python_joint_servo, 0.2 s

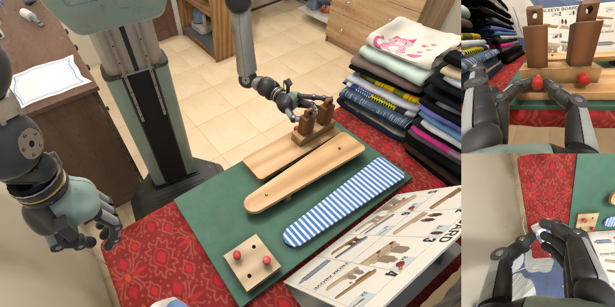R joints 112 25 -123 89 -66 20 54, 584 -171 294, 0 0 -100, -16 99 0, 6, tips 0 -13 145, 23 11 146, 0 11 146, -23 11 146. L joints -35 31 -23 71 63 33 143, 306 488 49, 98 21 2, 21 -97 -14, 12, tips 0 15 144, 23 -89 140, 0 -15 146, -23 -78 145. Torso joints 826. Camera 868 -22 730, -61 22 -76, 41 91 -6
right.servo_j([1.950, 0.432, -2.152, 1.552, -1.157, 0.353, 0.935])
right.gripper.move(0.006)
right.move_thumb(0.000, -0.013, 0.145)
right.move_index(0.023, 0.011, 0.146)
right.move_middle(0.000, 0.011, 0.146)
right.move_ring(-0.023, 0.011, 0.146)
left.servo_j([-0.617, 0.547, -0.393, 1.232, 1.101, 0.574, 2.489])
left.gripper.move(0.012)
left.move_thumb(0.000, 0.015, 0.144)
left.move_index(0.023, -0.089, 0.140)
left.move_middle(0.000, -0.015, 0.146)
left.move_ring(-0.023, -0.078, 0.145)
torso.move(0.826)

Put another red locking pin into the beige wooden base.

left.servo_j([-0.612, 0.551, -0.394, 1.233, 1.095, 0.570, 2.484])
left.gripper.move(0.000)
left.move_thumb(0.000, -0.005, 0.134)
left.move_middle(0.000, 0.016, 0.129)
